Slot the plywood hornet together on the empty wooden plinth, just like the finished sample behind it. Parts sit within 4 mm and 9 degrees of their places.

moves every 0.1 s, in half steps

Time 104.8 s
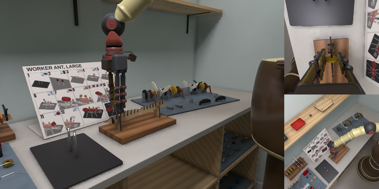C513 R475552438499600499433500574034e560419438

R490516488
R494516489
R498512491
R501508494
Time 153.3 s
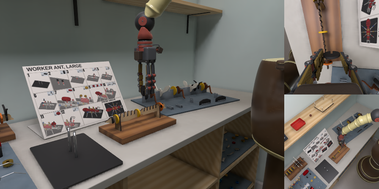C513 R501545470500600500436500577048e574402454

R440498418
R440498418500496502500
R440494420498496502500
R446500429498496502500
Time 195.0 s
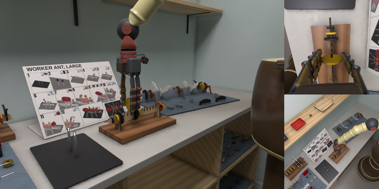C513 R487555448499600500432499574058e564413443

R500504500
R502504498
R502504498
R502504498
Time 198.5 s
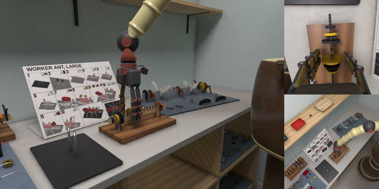C513 R487566448499600500432499573070e560420443

R502482500
R502468500
R502452500
R506446499
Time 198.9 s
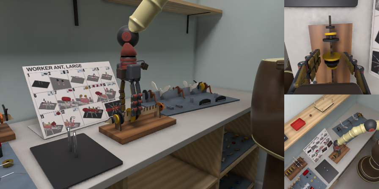C513 R487559448499600500432499573070e562417443

R506436501
R509434506
R518438522
R529448540500502500500
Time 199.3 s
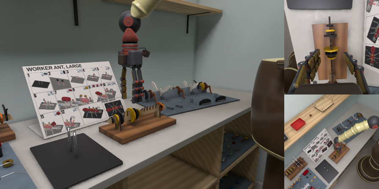C513 R489547451498600500432499573070e567408444

R547464562
R559478576500504500500
R566490584500504498500
R566494584500504498500
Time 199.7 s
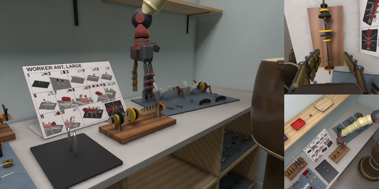C513 R501544467498600500434499575070e574400451

R566496582
R568496580500504500500
R574496583
R573494587502504498500
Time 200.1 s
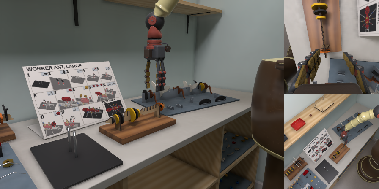C513 R514543484498600499435499576070e581396461

R569490586
R566492584502504498500
R566492582
R568494582500504500500
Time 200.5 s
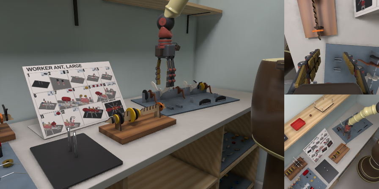C513 R526543500498600500437499578070e588393470

R568496584
R565496585502504498500
R563494585
R559492584502502498500
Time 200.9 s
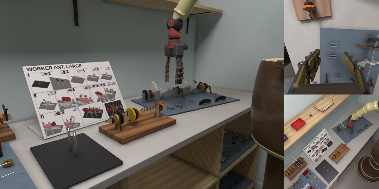C513 R540542518498600500439499579070e595392479

R561494587500504500500
R563494587
R565496585502504498500
R566498584
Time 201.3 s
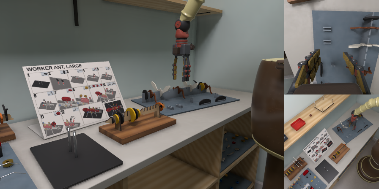C513 R554542538498600499441500581070e602393488

R566500582502502498500
R566502584502502500500
R563504585
R563504587500502498500
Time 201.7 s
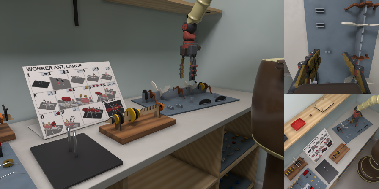C513 R567543556498600499442499581070e608395497

R559502588500504498500
R555502588
R555500586
R555498586504502501500
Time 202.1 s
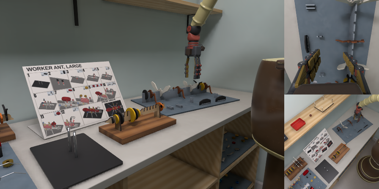C513 R578544574498600499443500582070e614400508

R558500584
R558504580502502498500
R558504582
R558502582500502500500
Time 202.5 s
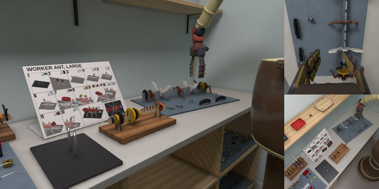C513 R590545591499600499444500583070e620406517

R558502584502504500500
R556502582
R550508572
R544512561
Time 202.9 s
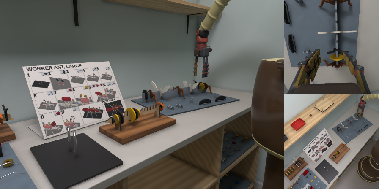C513 R600547608498600499446500584070e625413526

R530514544502502500500
R520514526
R510514514
R506516509
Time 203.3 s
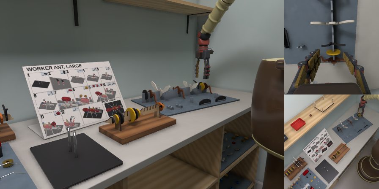C513 R604551614498600500446499584070e628419530

R504518509
R503518507
R503514507
R502510502
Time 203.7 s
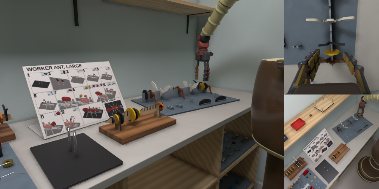C513 R605555616498600500446499584070e628423532

R502504500500500500500
R502500500
R502498500
hold
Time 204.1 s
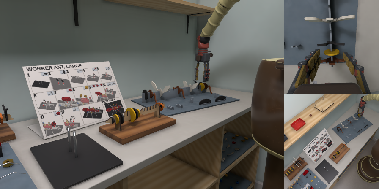C513 R605556616498600500446499584070e628425533

hold
hold
hold
hold
R499496496
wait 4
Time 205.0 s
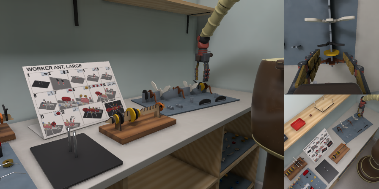C513 R604556616498600500446499584070e627424533

R502500498
R500504498
R500506498
R500506498
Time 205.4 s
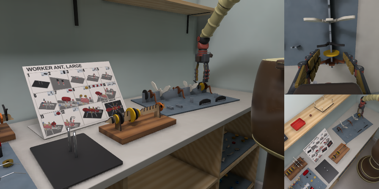C513 R604557616498600500446499584070e627425533

R503508496
R503508496
R503508496
R502508498
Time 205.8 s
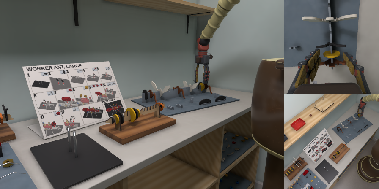C513 R604559616499600500446499584070e627427534

R502508498
R502508498
R500508498
R500510498
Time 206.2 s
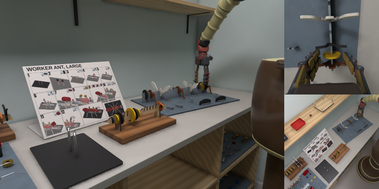C513 R605562616498600500446499584070e627428534

R500508498
R500508498
R500508498
R500510498
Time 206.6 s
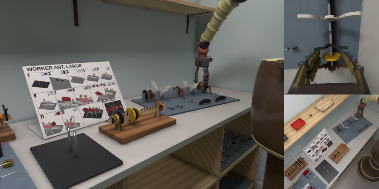C513 R604565616499600500446499584070e627430535

R500510498
R501510496
R501508496
R503508496
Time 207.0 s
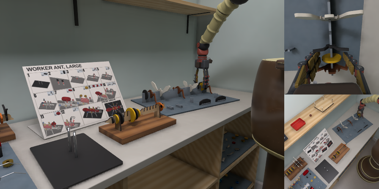C513 R604567616498600500446499584070e627432535

R502506498
R502506498
R502502498
hold
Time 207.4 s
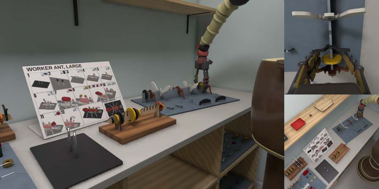C513 R605569616499600500446499584070e627434536

hold
R500496498
hold
R500496498500500500484
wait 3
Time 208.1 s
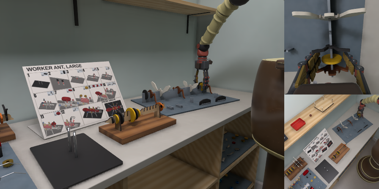C513 R604569616499600500446499584068e627434536

hold
hold
hold
hold
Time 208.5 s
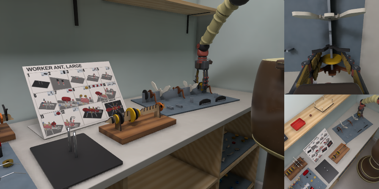C513 R604569616499600500446499584058e627434536

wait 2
R501488496
R501478496
R499464496
R499458496
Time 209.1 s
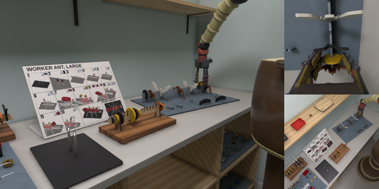C513 R604565616498600500446499584058e627431535

R500450498
R502446500
R502446500
R502446500
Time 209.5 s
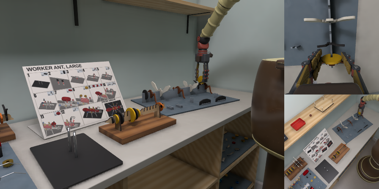C513 R604555616498600500446499584058e627424533

R502446498
R500442498
R497444493
R492446486
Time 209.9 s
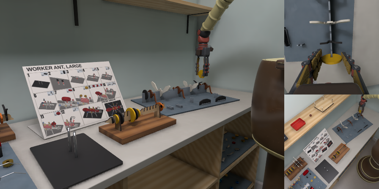C513 R604545616498600500446499584058e628417530

R482454466
R468462445
R455480424
R449494413
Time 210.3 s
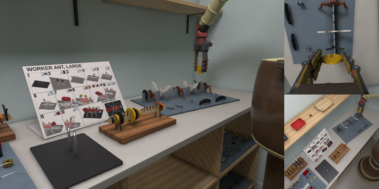C513 R598537606499600500447499584058e625408523

R448504411
R449502415
R447500415
R443496412
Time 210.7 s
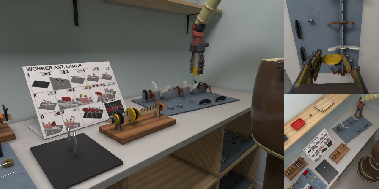C513 R588539590499600500447499584058e620401514

R444496410
R445498412
R449500413
R453500414
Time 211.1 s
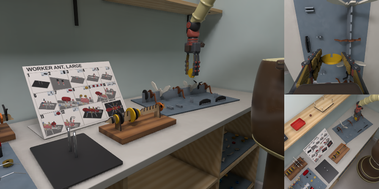C513 R574539570499600501447499584058e613396504

R451502412
R446504410498498500500
R442502410
R440502409
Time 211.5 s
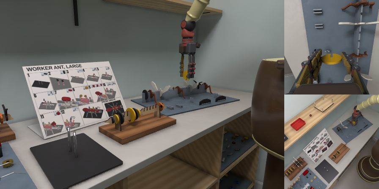C513 R563540551500600500446500584058e607393495

R440502409500498502500
R441500414500496502500
R445498414
R445494414498496502500
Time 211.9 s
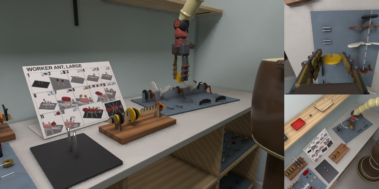C513 R550541533499600501445499583058e601392486

R443492412498496502500
R441492412498496502500
R439494413498496502500
R439496415500494502500
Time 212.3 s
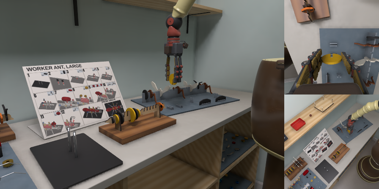C513 R537540515499600500442499582058e594391477

R437498415
R437500415498496502500
R436500417498494500500
R435500421
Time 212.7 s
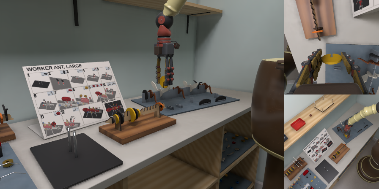C513 R524541498499600500439499580058e587393468

R436498419500496502500
R438498419500496502500
R442498418498494502500
R442500418
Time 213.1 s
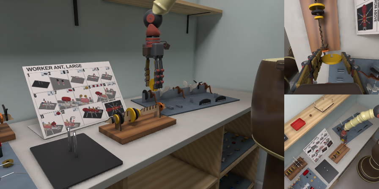C513 R512541483500600501437499578058e580396460

R441498416500496502500
R439498415500496502500
R436498417500496502500
R435500421498496502500
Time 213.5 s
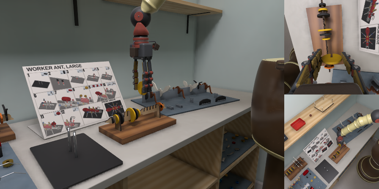C513 R497542464499600500435499576058e573400451

R440498420498496502500
R448498421500494502500
R460500433500496502500
R473508450
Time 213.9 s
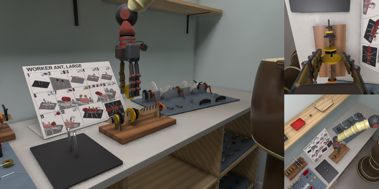C513 R485543448499600500432499574058e566406443

R482514468
R488518479
R490520486500498502500
R494522489
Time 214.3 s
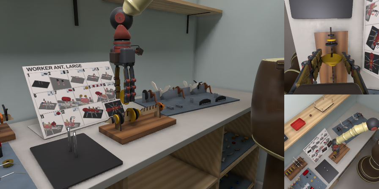C513 R482546443499600500432500574058e563410440

R496522489
R498518491
R499514496
R500510498
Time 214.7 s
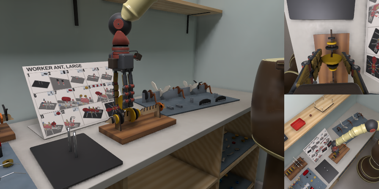C513 R480551441499600500432499573058e561414440

R502508498
R502504498
hold
hold
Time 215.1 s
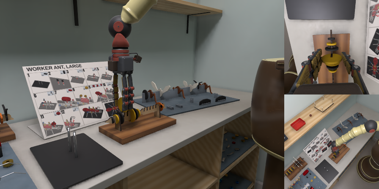C513 R480553441499600500432499573058e561415440

Re498526498
hold
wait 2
R502496500
R504498501
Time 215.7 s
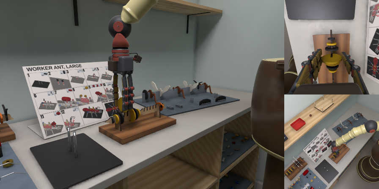C513 R480553441499600500432499573058e561415440

R504500501
R502500500
R502502500
R504504501
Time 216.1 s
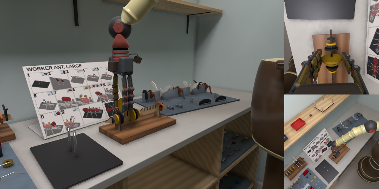C513 R480554442499600500432499573058e561416440

R504508501
R504506501
R502506498
R502506498
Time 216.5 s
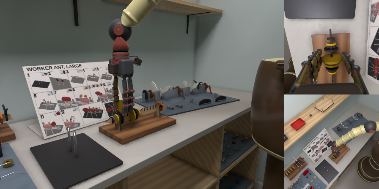C513 R480556442499600500432499573058e560417440

R502506498
R504504499
R504504499
R502504498
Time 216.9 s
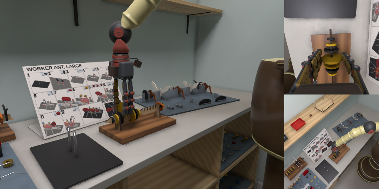C513 R480558442499600500432499573058e560419440

R500504498
R502504498
R504506499
R504506499
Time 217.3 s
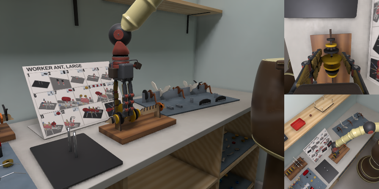C513 R480560442499600500432499573058e559420440

R502506498
R502506498
R502506498
R502504498
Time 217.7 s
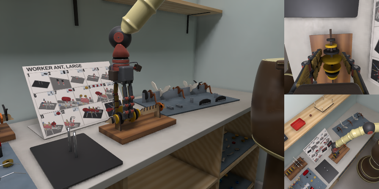C513 R480562442499600500432499573058e558421440

R502504498
R504506499
R504506501
R504506501
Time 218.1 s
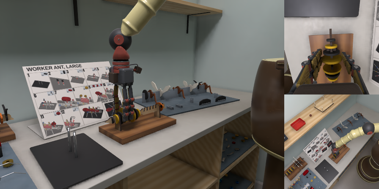C513 R480564442499600500432499573058e558423440

R502506500
R504506501
R502502500
hold
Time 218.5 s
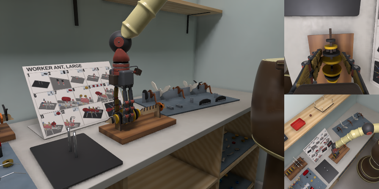C513 R480566442499600500432499573058e557424440

hold
hold
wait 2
R504496501
hold
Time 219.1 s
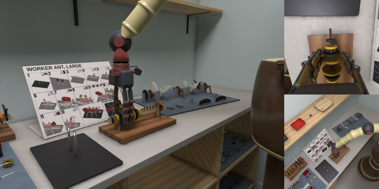C513 R480566442499600500432499573058e557424440

hold
R504498499
hold
R504496499500500500515
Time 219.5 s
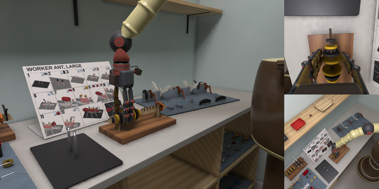C513 R480566442499600500432499573058e558424440

R502496500500500500512
hold
hold
hold
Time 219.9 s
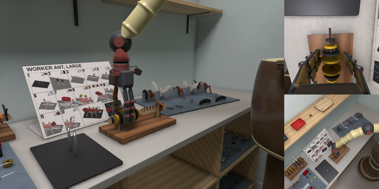C513 R480566442499600500432499573070e557424440

R504496499
hold
hold
hold
R500482498
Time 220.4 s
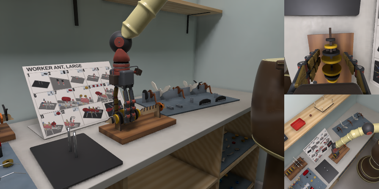C513 R480566442499600500432499573070e558424440

R500468498
R500452498
R504448501
R503438505500502500500
